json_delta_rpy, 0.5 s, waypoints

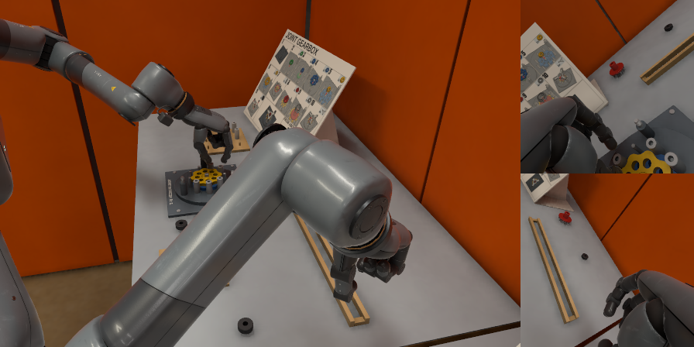R 479 -441 162, 0 0 -100, 96 28 0, 15, tips 17 24 108, 26 68 109, 6 44 75, -13 40 67. L 528 91 77, 7 3 -100, -96 26 -6, 9, tips 17 -29 123, 25 -64 125, 6 -44 75, -13 -40 66. Base. Camera 170 -708 559, 44 73 -52, 86 -51 0

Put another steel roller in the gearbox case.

{"right": {"position": {"x": 0.0, "y": 0.1, "z": 0.1}, "index": {"index_x": -0.4, "index_y": -0.6, "index_z": 0.0}, "middle": {"middle_x": 0.0, "middle_y": 0.2, "middle_z": -0.5}, "ring": {"ring_x": -0.2, "ring_y": 0.0, "ring_z": 0.1}}, "left": {"position": {"x": -24.0, "y": -5.4, "z": -0.9}, "rotation": {"roll": -1.4, "pitch": 3.4, "yaw": -33.3}, "thumb": {"thumb_x": 0.1, "thumb_y": -0.1, "thumb_z": 0.0}, "index": {"index_x": -0.2, "index_y": 0.4, "index_z": 0.0}, "middle": {"middle_x": 0.0, "middle_y": 0.0, "middle_z": -0.7}, "ring": {"ring_x": -0.2, "ring_y": -0.1, "ring_z": -0.5}}}
